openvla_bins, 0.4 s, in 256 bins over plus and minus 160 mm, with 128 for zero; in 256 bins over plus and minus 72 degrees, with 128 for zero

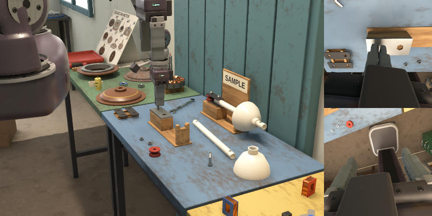R -24 -135 935, 2 94 35, 27 33 -91, 94. L -9 -22 1394, 1 94 35, 21 34 -92, 6. Camera 1368, -2 -94 -35

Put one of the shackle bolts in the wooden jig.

128 128 128 128 128 128 255 128 128 128 128 130 128 0
